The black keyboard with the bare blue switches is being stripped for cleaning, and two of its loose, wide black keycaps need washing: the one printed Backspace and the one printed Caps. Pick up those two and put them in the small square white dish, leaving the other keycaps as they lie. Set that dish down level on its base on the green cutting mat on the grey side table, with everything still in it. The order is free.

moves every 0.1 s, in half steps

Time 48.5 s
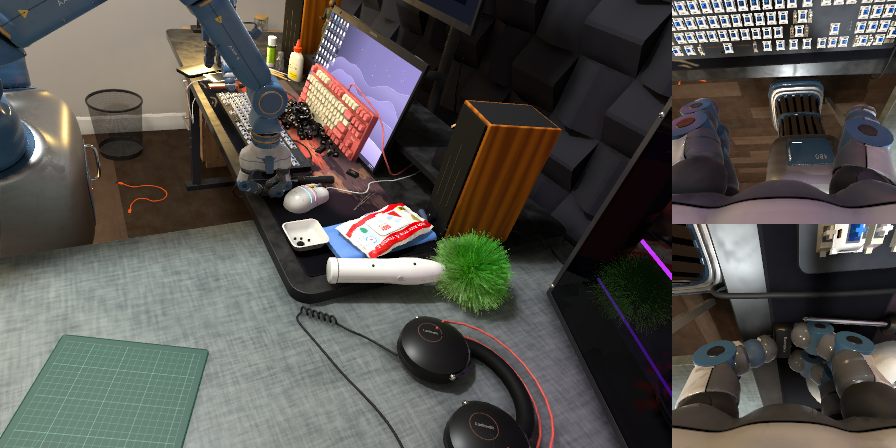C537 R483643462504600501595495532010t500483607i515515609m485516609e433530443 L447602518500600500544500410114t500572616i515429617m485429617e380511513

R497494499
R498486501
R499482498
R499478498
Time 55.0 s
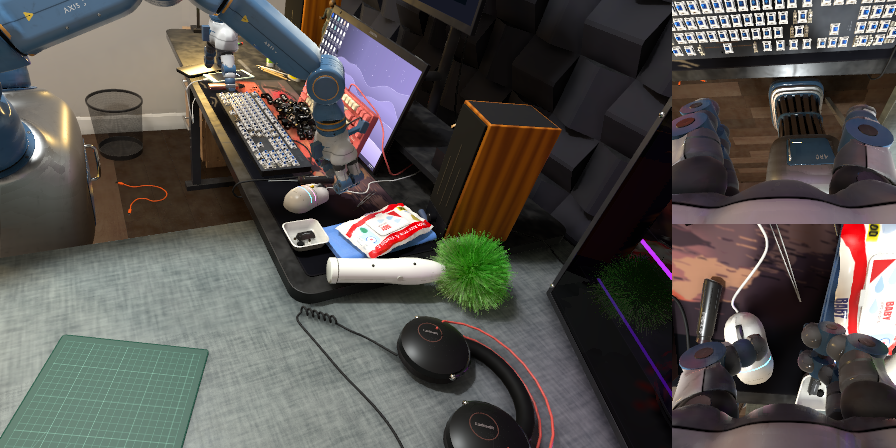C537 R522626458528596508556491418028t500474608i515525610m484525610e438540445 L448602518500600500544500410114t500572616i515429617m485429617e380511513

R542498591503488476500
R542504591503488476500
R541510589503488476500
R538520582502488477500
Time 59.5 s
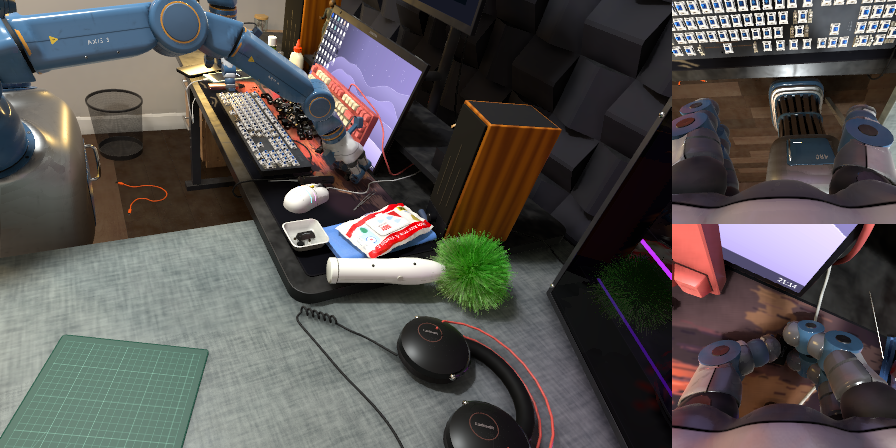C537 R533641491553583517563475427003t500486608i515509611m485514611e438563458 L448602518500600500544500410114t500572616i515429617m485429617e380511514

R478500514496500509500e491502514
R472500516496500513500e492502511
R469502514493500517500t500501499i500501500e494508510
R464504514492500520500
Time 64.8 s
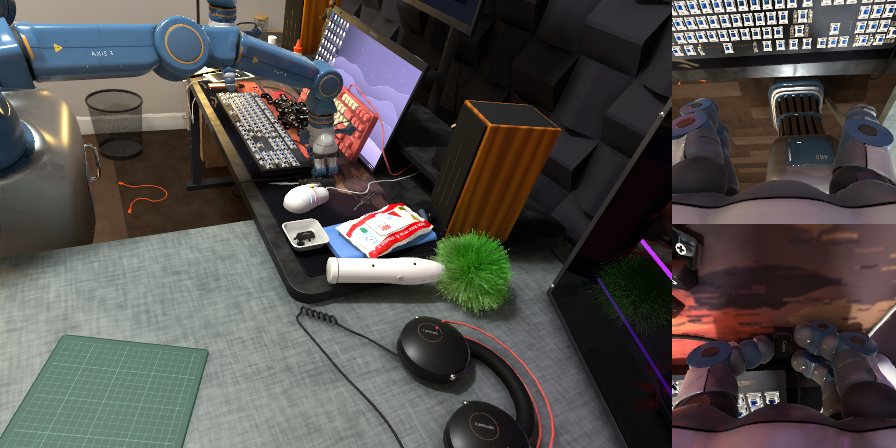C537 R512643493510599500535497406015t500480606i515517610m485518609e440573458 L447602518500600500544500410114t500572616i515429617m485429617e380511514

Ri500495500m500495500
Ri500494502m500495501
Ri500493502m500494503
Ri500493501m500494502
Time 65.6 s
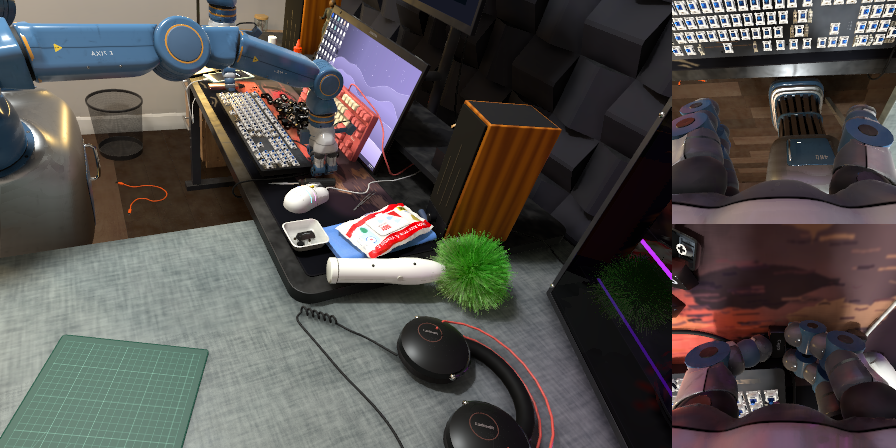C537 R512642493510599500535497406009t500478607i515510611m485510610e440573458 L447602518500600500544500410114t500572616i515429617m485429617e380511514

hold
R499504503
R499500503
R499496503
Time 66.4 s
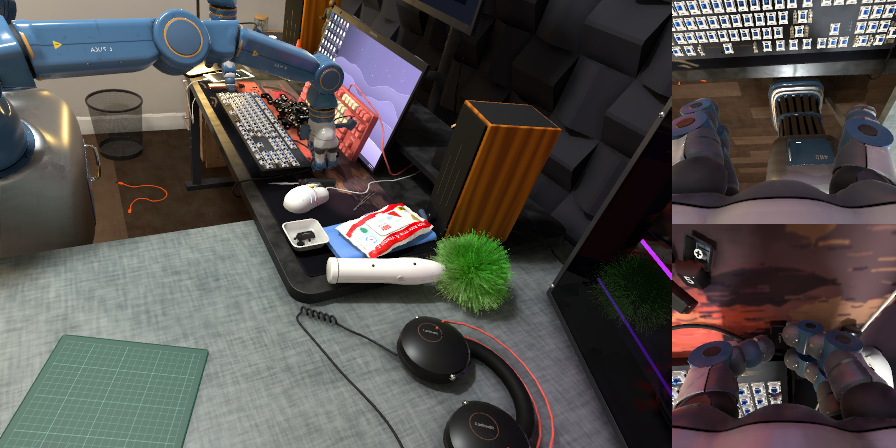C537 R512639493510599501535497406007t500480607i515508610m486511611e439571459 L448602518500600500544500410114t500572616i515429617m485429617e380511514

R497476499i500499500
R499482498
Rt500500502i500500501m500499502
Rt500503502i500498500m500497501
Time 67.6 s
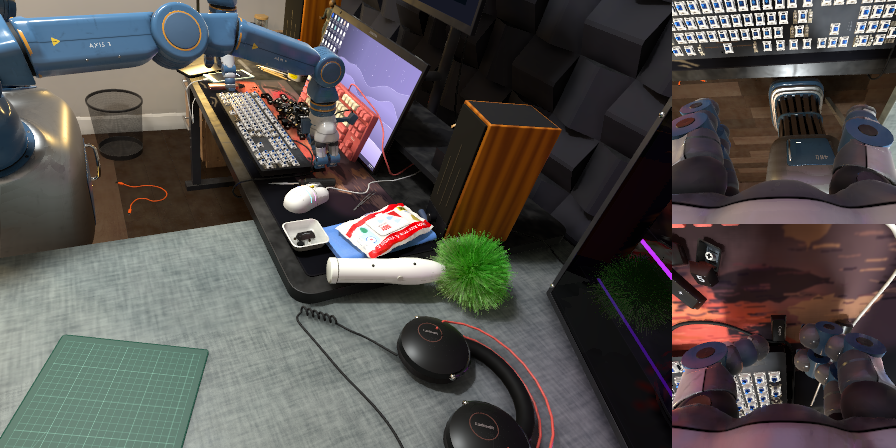C537 R512636493510599500535497406026t500474608i515523609m485522610e439568459 L448602518500600500544500410114t500572616i515429617m485429617e380511514

hold
hold
hold
hold
R499512503501492502500
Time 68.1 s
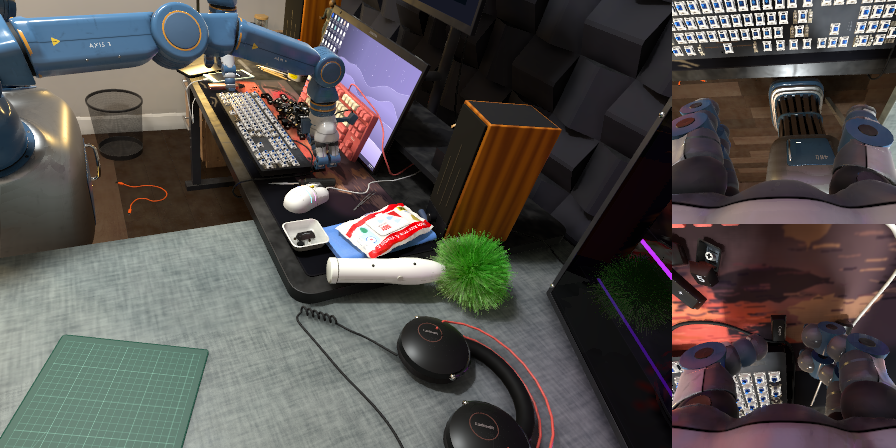C537 R512636493510600501535497407028t500474608i515524609m485525609e439568459 L447602518500600500544500410114t500572616i515429617m485429617e380511514

R498524505501486502500
R499528503503490501500
R500524500
R500518500
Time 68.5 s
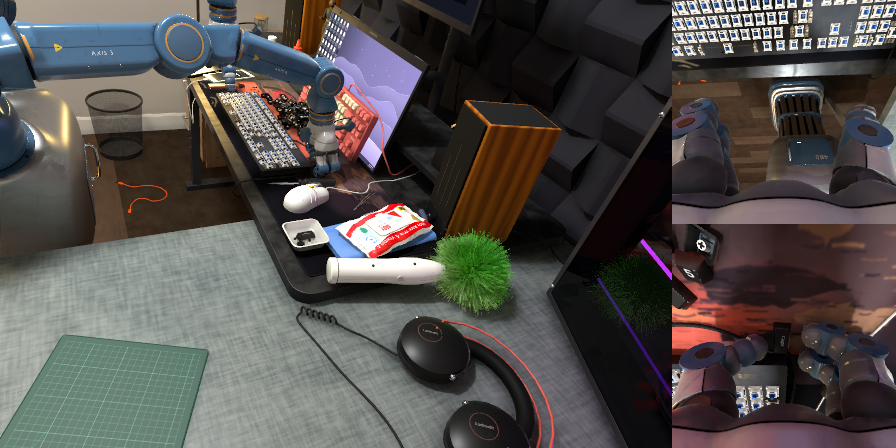C537 R512642494509600502541499409028t500474608i515524609m485525609e440572458 L447602518500600500544500410114t500572616i515429617m485429617e380511514

R500514500
R498508501
hold
R500506500498500501500
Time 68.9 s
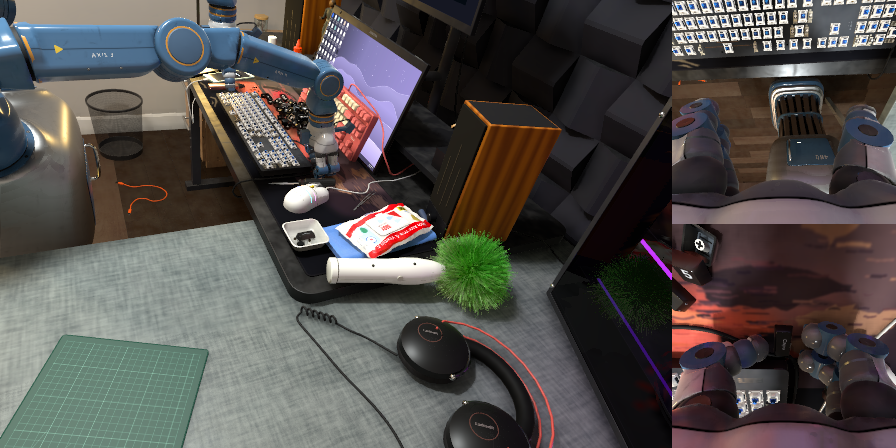C537 R512642494509600503541499409027t500475607i515524609m485525609e440573458 L447602518500600500544499410114t500572616i515429617m485429617e380511514

hold
Rt500498501
hold
Rt500501501i500497500m500497500
Rt500503501i500495500m500495500
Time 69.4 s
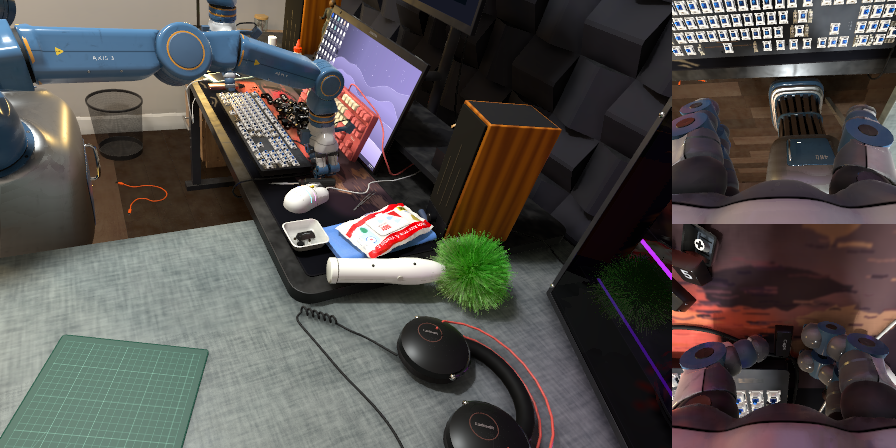C537 R512642494509600503541499409026t500475607i515524609m485524609e440575457 L447602518500600500544500410114t500572616i515429617m485429617e380511514

Rt500504501
Rt500504501i500495500m500495500
R500506496t500504501i500495500m500495500
Rt500504501i500495500m500495500
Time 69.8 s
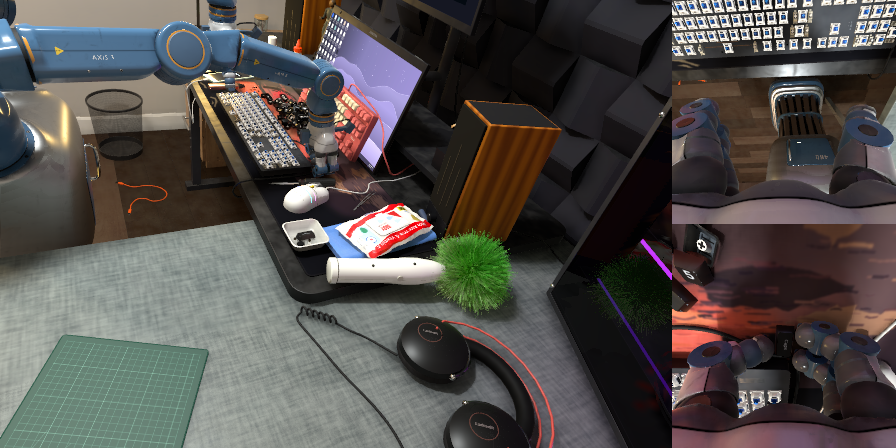C537 R512642494509600503541499409016t500480607i515518610m485519610e440575457 L447602518500600500544499410114t500572616i515429617m485429617e380511514

Rt500504501i500495500m500495500
Rt500504501i500495500m500495500
Rt500504500i500494502m500494501
Rt500499500m500495502
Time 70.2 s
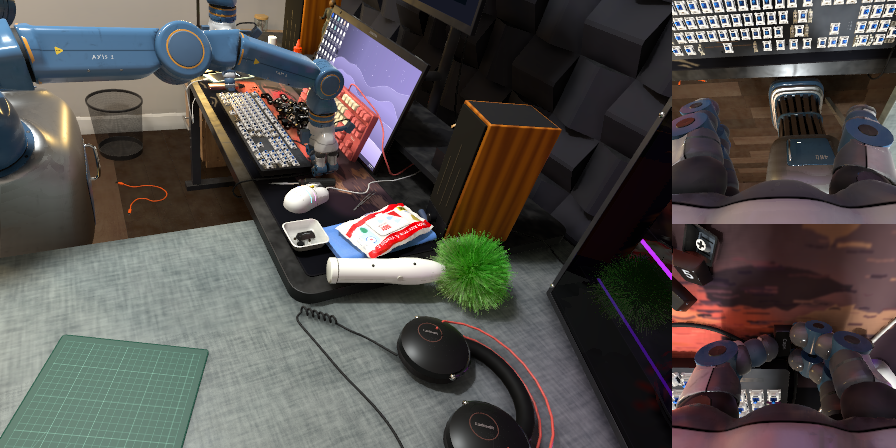C537 R512642494509600502541499409009t500483608i515514611m485515611e440575457 L447602518500600500544500410114t500572616i515429617m485429617e380511514

Rt500502499i500498498m500497498
Rt500505498i500497496m500497497
hold
Rt500505498
hold
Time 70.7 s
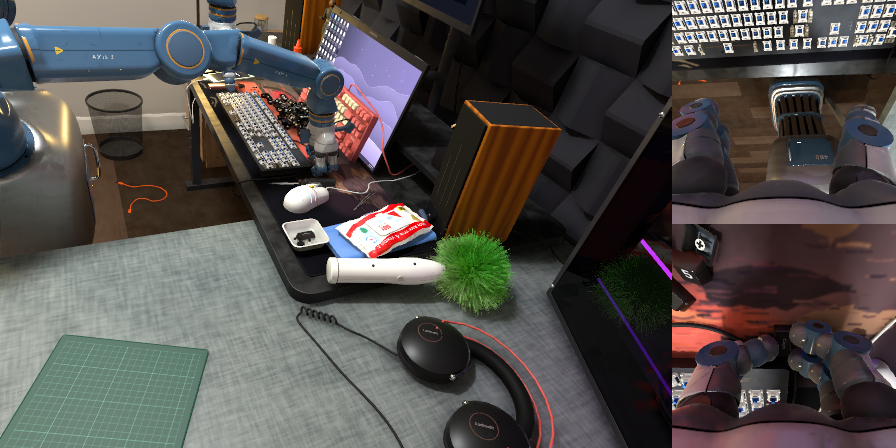C537 R512642494509600502541498409008t500484608i515514610m485515610e440575457 L447602518500600500544500410114t500572616i515429617m485429617e380511514

hold
R501502497
R501496497
R499490498
R499482498
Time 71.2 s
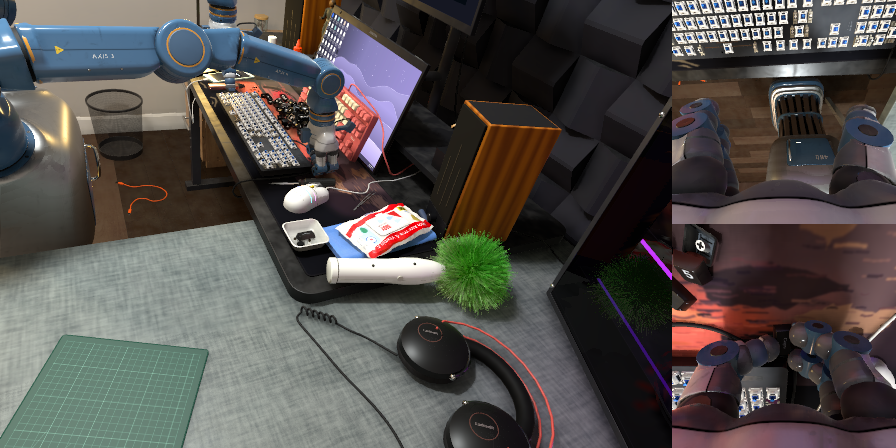C537 R512641494509600502541498409007t500485608i515514610m485515610e440573457 L448602518500600500544500410114t500572616i515429617m485429617e380511514

R500478500
R501476502
R501478502
R500482500
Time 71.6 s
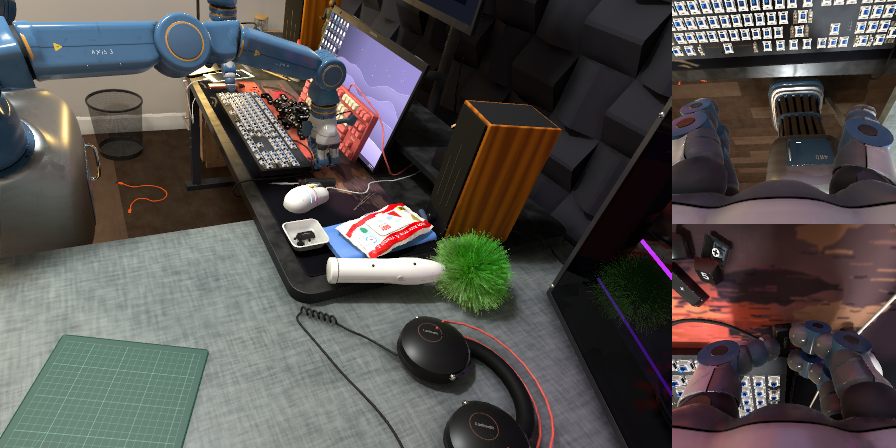C537 R512637494509600502541498409007t500485608i515514610m485515610e440571457 L448602518500600500544500410114t500572616i515429617m485429617e380511514

R498488501
hold
hold
hold
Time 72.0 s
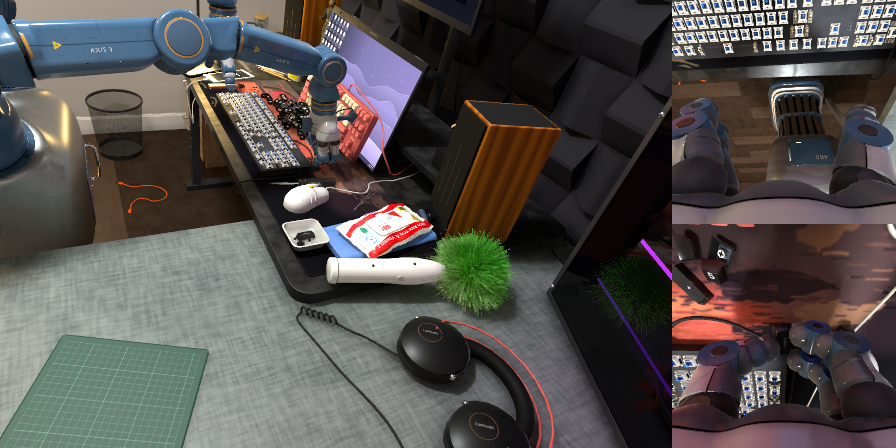C537 R512635494509600502541498409007t500485608i515514610m485515610e440570457 L448602518500600500544500410114t500572616i515429617m485429617e380511514

R510494475
R521490449499498503500
R527486430498498505500
R530488417498500505500
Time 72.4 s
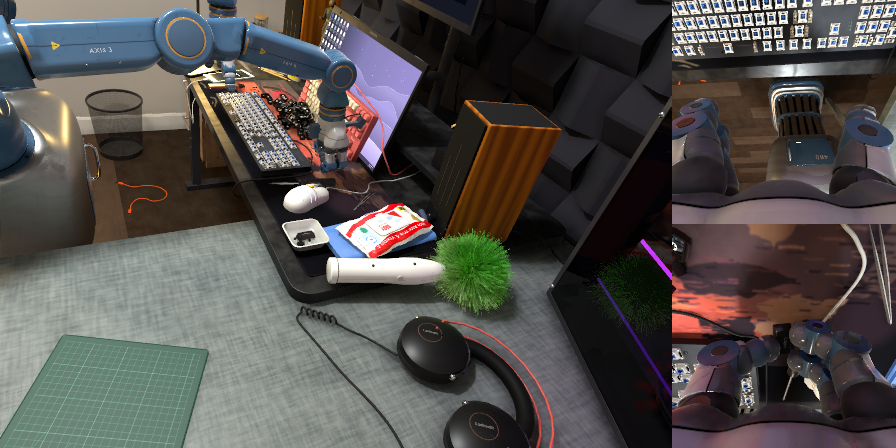C537 R517633482506600501542499409007t500485608i515514610m485514610e443568453 L448602518500600500544500410114t500572616i515429617m485429617e380511514

R529490408498500505500
R527494403498498505500
R520496402498498505500
R509496403498500505500e508470471
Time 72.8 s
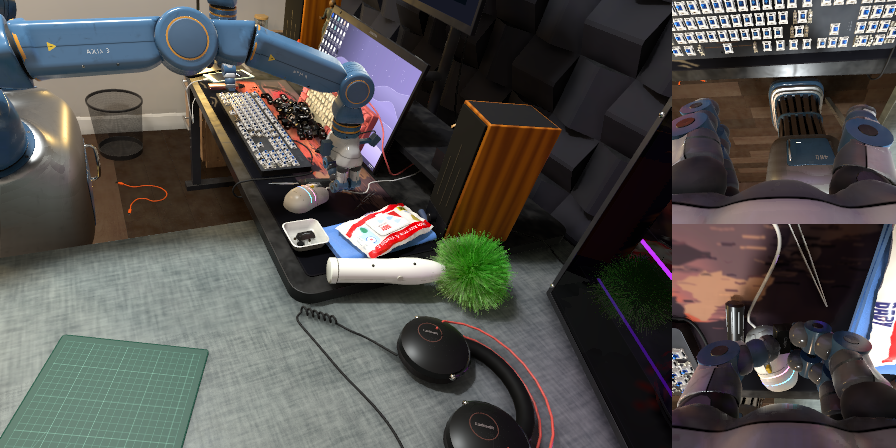C537 R522632461502600500543500410007t500485608i515514610m485514610e447565444 L448602518500600500544500410114t500572616i515429617m485429617e380511514

R494494402500500504500e498448479
R481492402e489430483
R467492405
R458492409
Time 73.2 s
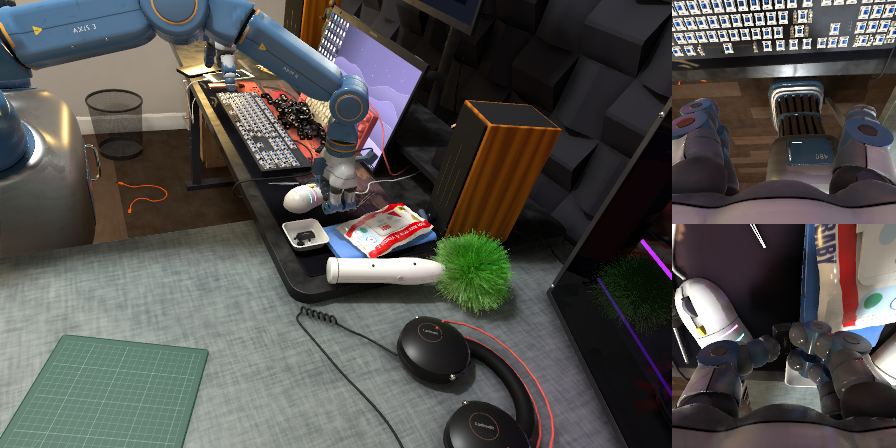C537 R517631439501600501543501410007t500485608i515514610m485514610e445550439 L448602518500600500544500410114t500572616i515429617m485429617e380511514

R456494415498500501500
R460498422
R468498438
R477496456
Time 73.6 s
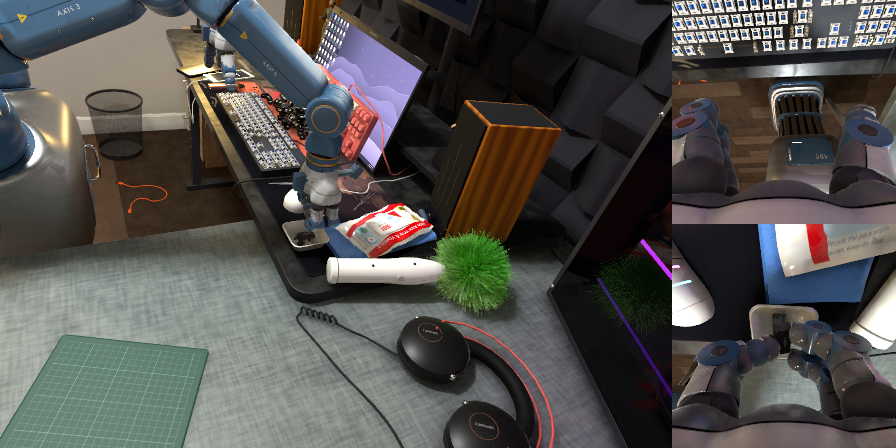C537 R509630424500600500543500410007t500485608i515514610m485514610e442539434 L448602518500600500544500410114t500572616i515429617m485429617e380511514

R487498475
hold
hold
R500498500
hold
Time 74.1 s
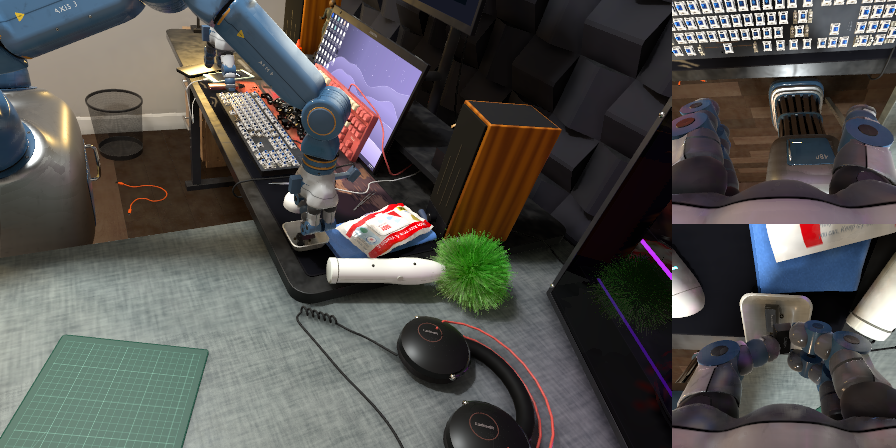C537 R509630422500600500543500410007t500485608i515514610m485514610e442537432 L447602518500600500544500410114t500572616i515429617m485429617e380511514

hold
R496516502
R495532503
R496534500
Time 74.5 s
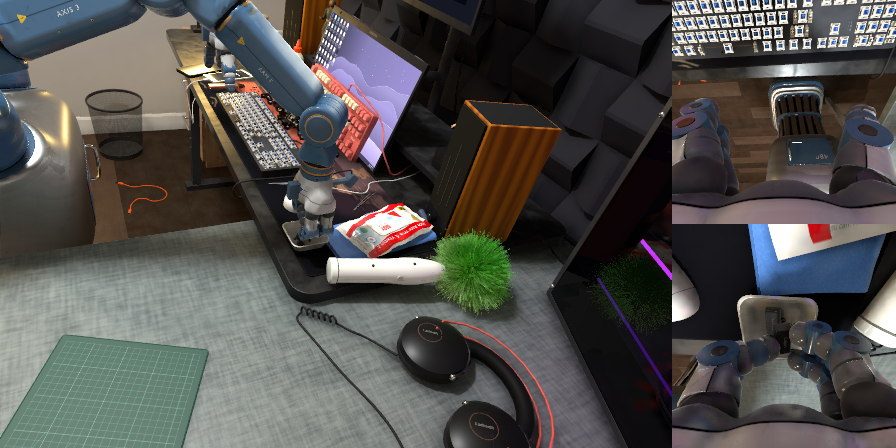C537 R508635422500600500543500410007t500485608i515514610m485514610e443539433 L448602518500600500544500410114t500572616i515429617m485429617e380511514

R499528498
R499514498
hold
R498500501
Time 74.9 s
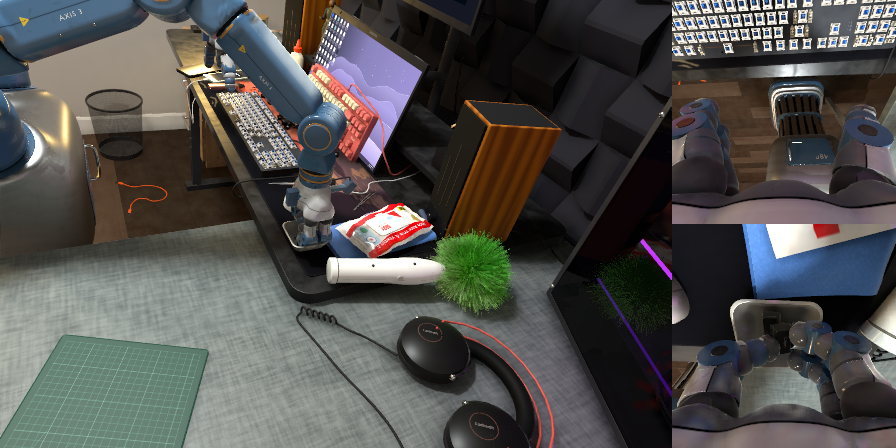C537 R508637422500600500543500410007t500485608i515514610m485514610e444541433 L447602518500600500544499410114t500572616i515429617m485429617e380511514

hold
hold
R500500500t500502498i500497498
R500498500t500501500i500499500m500499500
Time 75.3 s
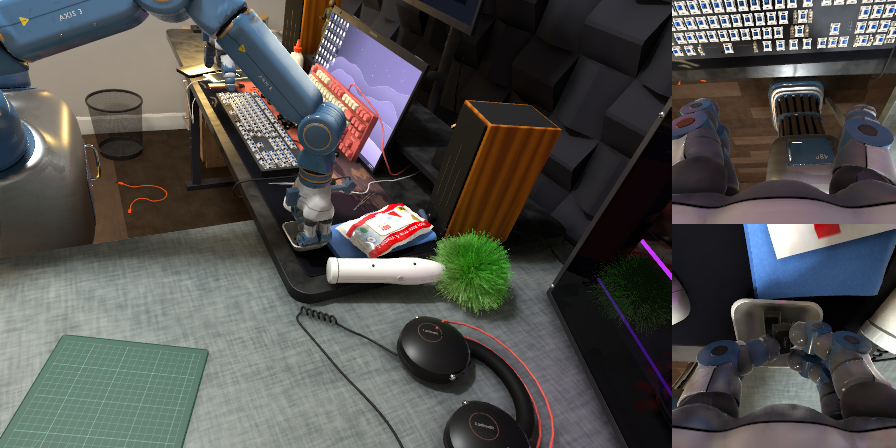C537 R508637422500600500543500410007t500485608i515514610m485514610e444541433 L447602518500600500544500410114t500572616i515429617m485429617e380511514

R500494500t500499500i500501500m500501500
R500488500t500498500i500502500m500502500
R500480500t500497500i500502500m500503500
R500472504t500497500i500503500m500503500
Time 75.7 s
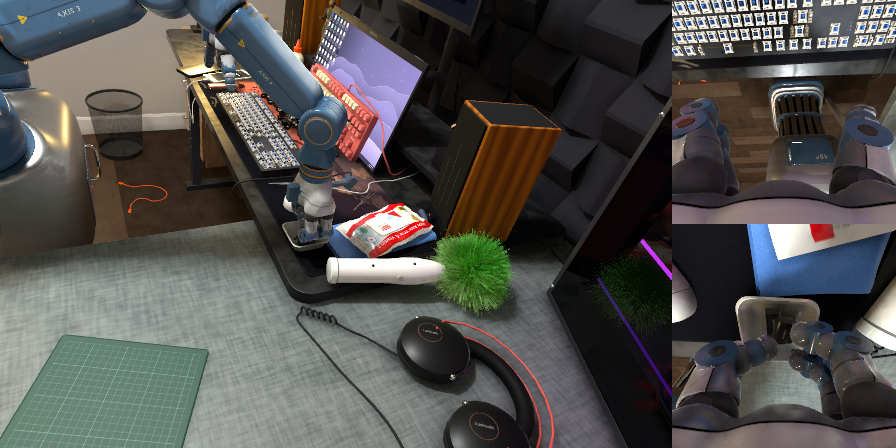C537 R508634422500600500543500410010t500483608i515515610m485516610e443539433 L448602518500600500544500410114t500572616i515429617m485429617e380511514

R504474525502502499500t500492500i500508499m500507499
R509478547504504498500t500491500i500510499m500509499
R511480573505504497500
R514482592509506495500i500505500m500505500
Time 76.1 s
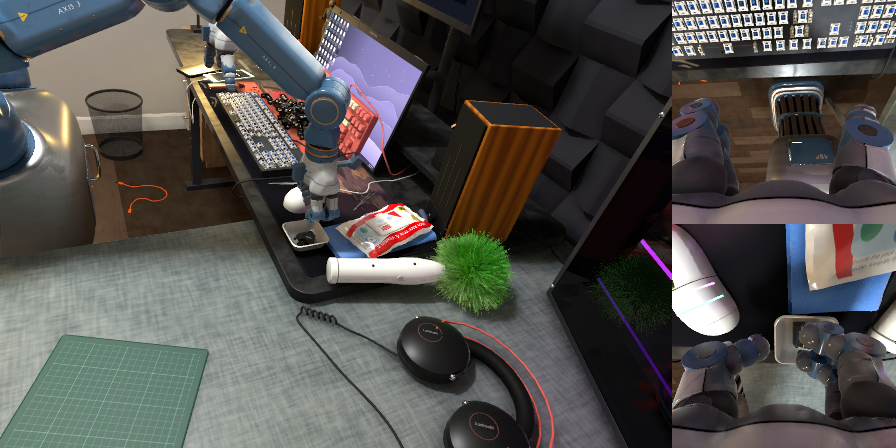C537 R510629435502600503540502409026t500475608i515524609m485524609e441538436 L448602518500600500544500410114t500572616i515429617m485429617e380511514

R517490599509508495500
R518498601509508495500
R516502602509506495500
R517504599511506495500
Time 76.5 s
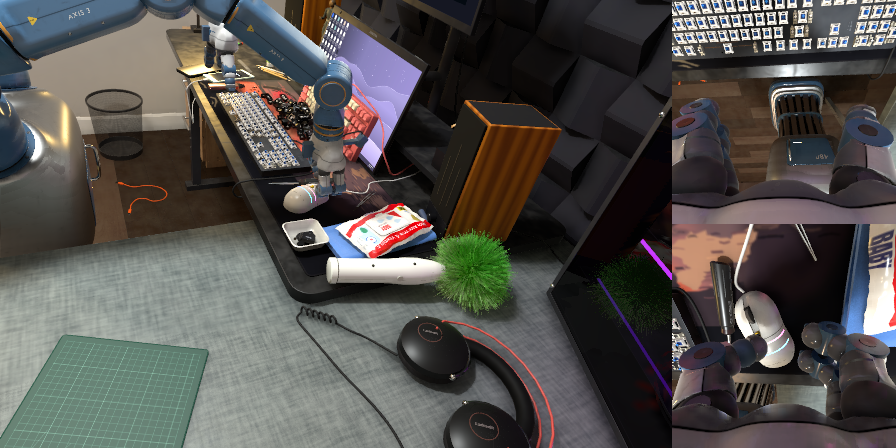C537 R514629457506599510535507407029t500473608i515525609m485525609e440543444 L448602518500600500544500410114t500572616i515429617m485429617e380511514

R517508595511506495500
R515512587509506495500
R511512569507504496500
R505508549505504497500
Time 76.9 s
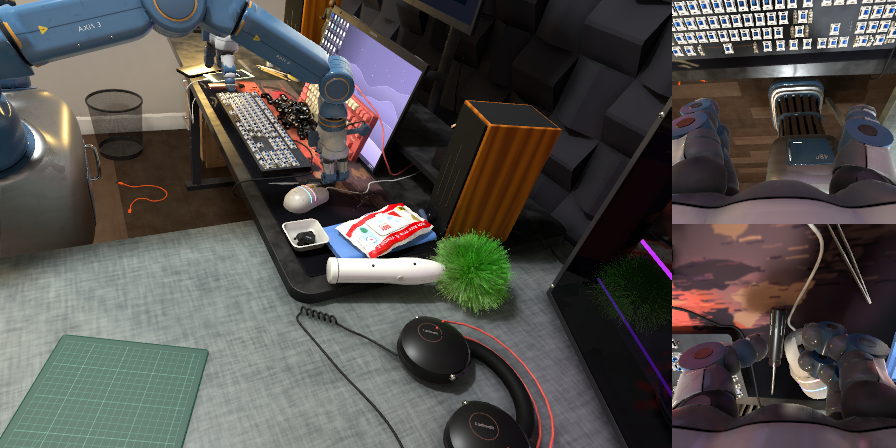C537 R517631475509598515532512406029t500473608i515525609m485525609e441552449 L448602518500600500544499410114t500572616i515429617m485429617e380511514

R503504528
R501502511
R501500502
hold
hold
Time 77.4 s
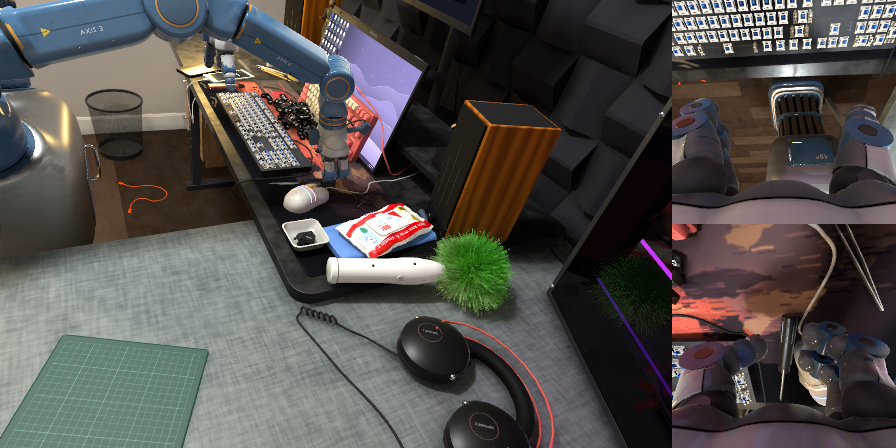C537 R517632477509598516531512406029t500473608i515525609m485525609e441554450 L448602518500600500544500410114t500572616i515429617m485429617e380511514

R505510511
R510520524
R509524522
R507520514
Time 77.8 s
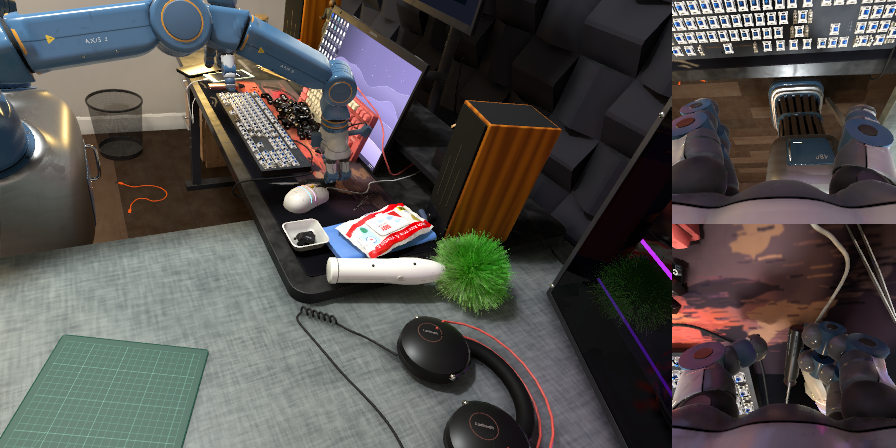C537 R519636481509598516531512406029t500473608i515525609m485525609e443561450 L448602518500600500544500410114t500572616i515429617m485429617e380511514

R503514505
R501510502
R498504505
R496502509
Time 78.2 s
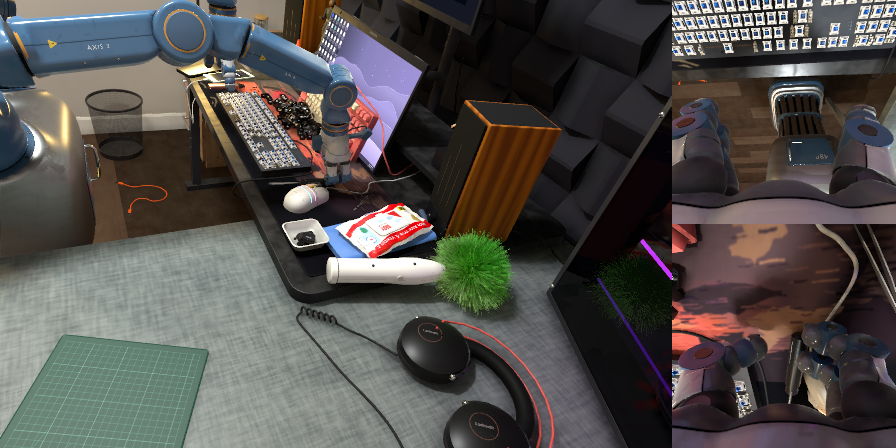C537 R520638482509598516531512406028t500473608i515525609m485524608e443564450 L447602518500600500544500410114t500572616i515429617m485429617e380511514

R496500513m500501502
R495498516m500502502
R495500516
R494500514m500502502
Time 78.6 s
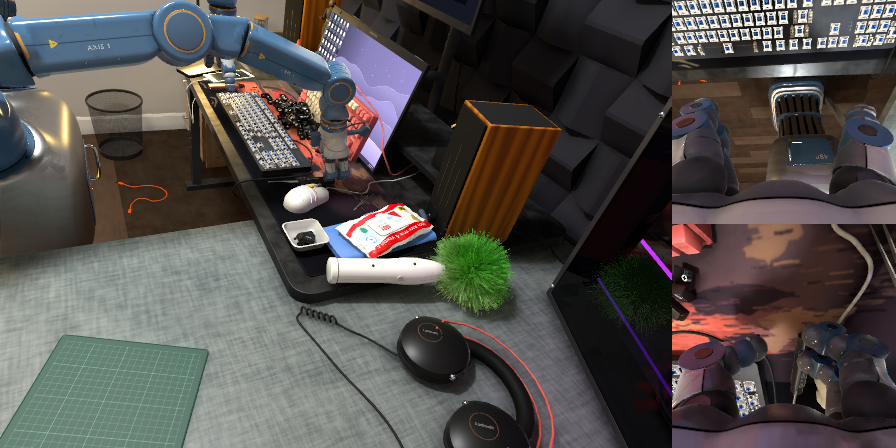C537 R518637486509598516531512406028t500473608i515525609m485524609e443564452 L447602518500600500544500410114t500572616i515429617m485429617e380511514

R496502509
R498502505
Rm499502502
hold
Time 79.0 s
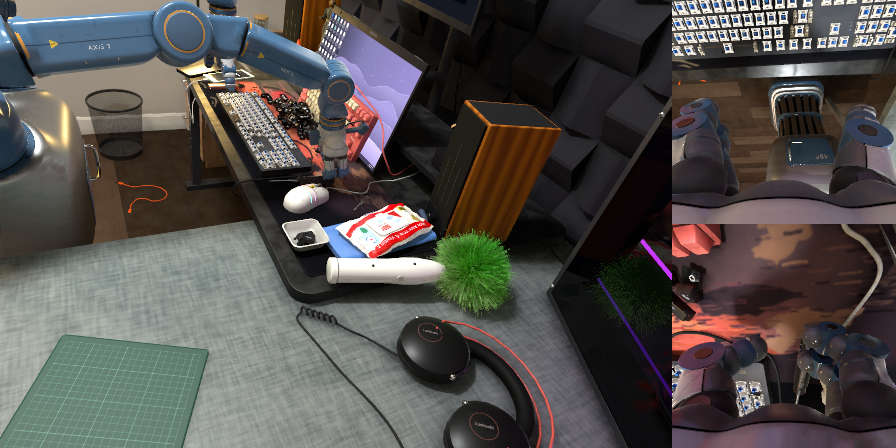C537 R518637487510598516531512406028t500473608i515525609m485524609e442565452 L447602518500600500544500410114t500572616i515429617m485429617e380511514

Rm499503502
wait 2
R500502500
R500500500
R498494501
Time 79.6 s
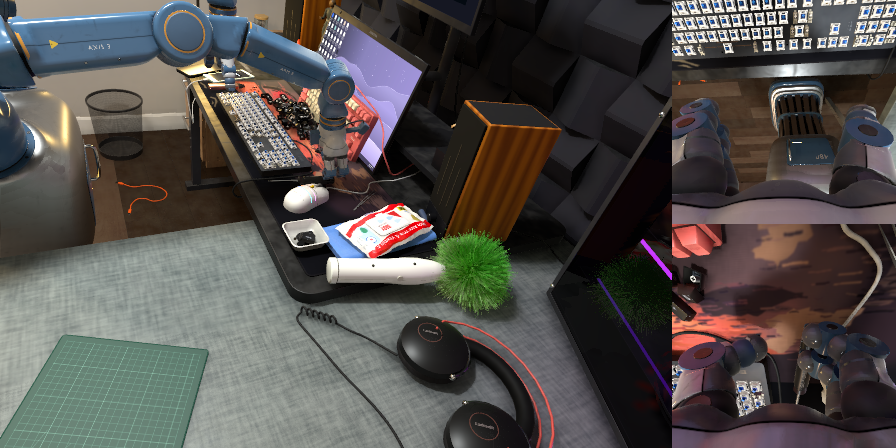C537 R518637487509598516531512406029t500473608i515525609m485525610e443565452 L447602518500600500544500410114t500572616i515429617m485429617e380511514

R498488501m500503501
R501476497m500501500
R504466494m500499499
R503470489
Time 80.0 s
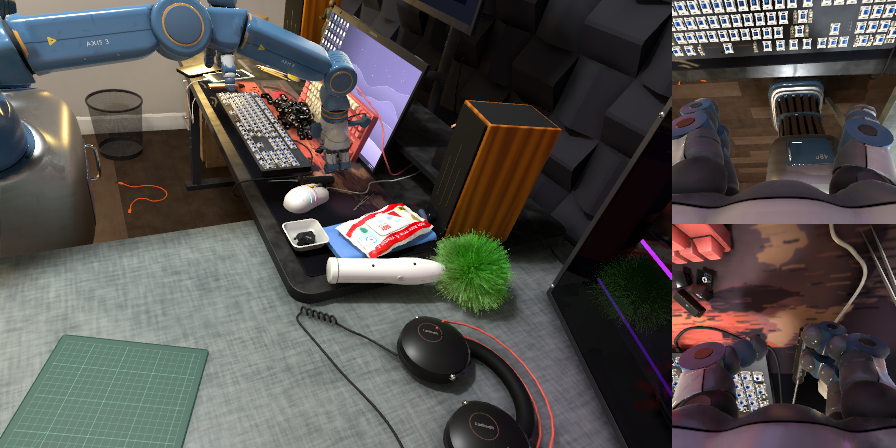C537 R518631486510598516531512406029t500473608i515525609m484526610e442562452 L447602518500600500544500410114t500572616i515429617m485429617e380511514

R503482487
R502490490
hold
Rm500499499
hold
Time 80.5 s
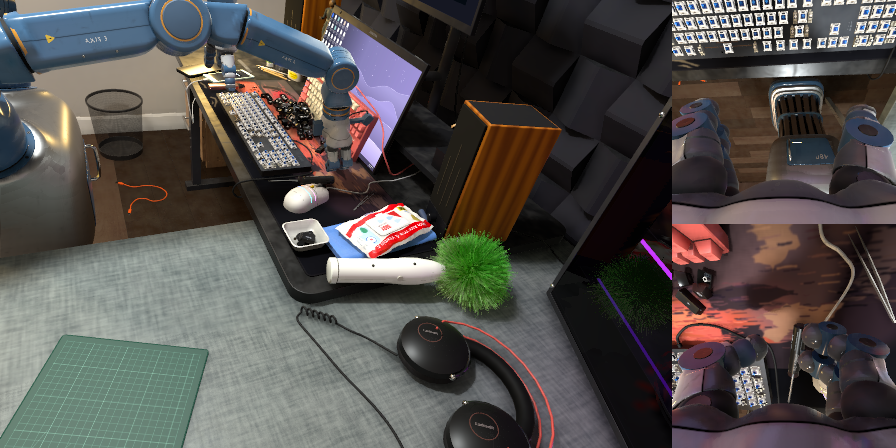C537 R519630485509598516531512406029t500473608i515525609m484526610e442560451 L448602518500600500544500410114t500572616i515429617m485429617e380511514

R498498496t500497500i500503500m500502499
R495488478498498501500t500492500i500509500m500508500e493480504
R491478457496496502500t500486503i500514503m500514503
R487472435495496503500t500484506i500518507m500515506
